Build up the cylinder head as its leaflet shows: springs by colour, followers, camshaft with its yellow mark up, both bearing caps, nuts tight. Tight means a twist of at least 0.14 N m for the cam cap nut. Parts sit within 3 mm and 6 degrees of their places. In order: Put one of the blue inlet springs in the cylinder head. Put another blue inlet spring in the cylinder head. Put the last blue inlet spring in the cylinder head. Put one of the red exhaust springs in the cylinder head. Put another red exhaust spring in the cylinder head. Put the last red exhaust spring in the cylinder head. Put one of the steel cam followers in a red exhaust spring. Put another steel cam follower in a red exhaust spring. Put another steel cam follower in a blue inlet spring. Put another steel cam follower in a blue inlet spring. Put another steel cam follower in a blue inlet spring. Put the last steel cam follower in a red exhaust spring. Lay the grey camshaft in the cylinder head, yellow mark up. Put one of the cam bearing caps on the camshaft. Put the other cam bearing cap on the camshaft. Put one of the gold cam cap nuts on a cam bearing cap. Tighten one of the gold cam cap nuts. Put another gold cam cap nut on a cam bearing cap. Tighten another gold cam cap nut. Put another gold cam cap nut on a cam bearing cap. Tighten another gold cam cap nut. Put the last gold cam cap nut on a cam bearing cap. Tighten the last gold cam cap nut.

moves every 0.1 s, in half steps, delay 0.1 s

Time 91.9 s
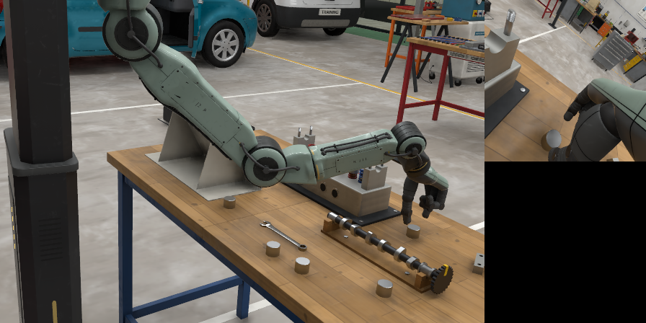C521 R626659591499600501582500557034t520519649i519593650m508552589r487548579e520616561

R500530500
R500516500
hold
hold
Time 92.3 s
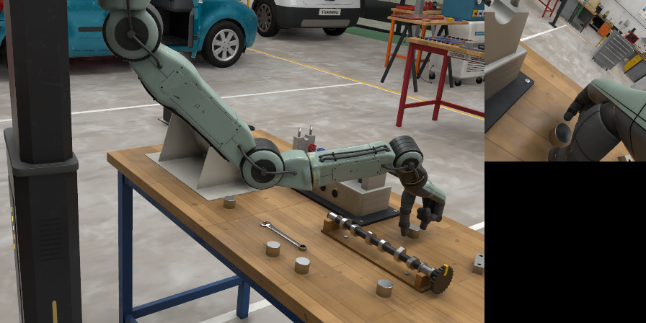C521 R626666591500600501582500557034t520519649i519593650m508552589r487548579e519617561

hold
R498500499t500501500i500499500
R496500499t500505500i500496500
hold
Rt500504500i500496500
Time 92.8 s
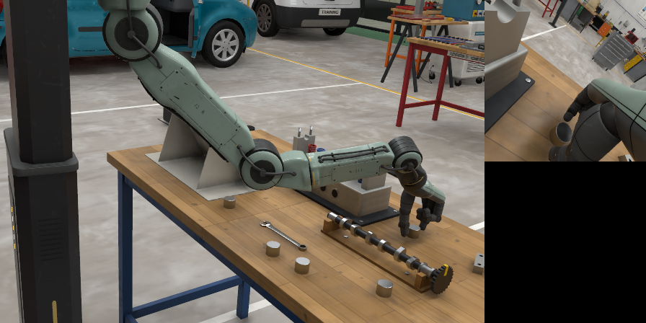C521 R626667591500600501582500557030t520522649i520590650m508552589r487548579e518618561

Rt500503500i500496500
Rt500503500i500496500
R500500500t500504500i500496500
Rt499504500i500496500
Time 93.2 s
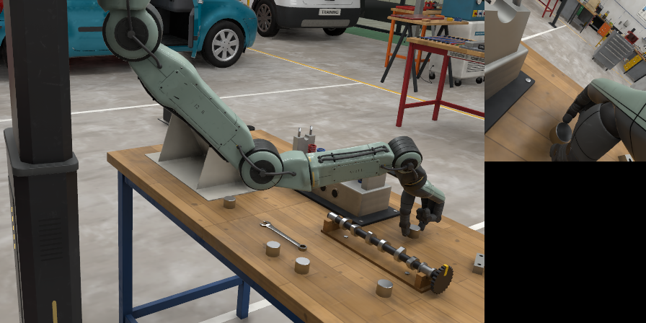C521 R626667591500600501582500557024t520526649i520586650m508552589r487548579e518618561

Rt499504500i500496500
Rt500504500i500496500
Rt500504500i500496500
Rt500504500i500496500
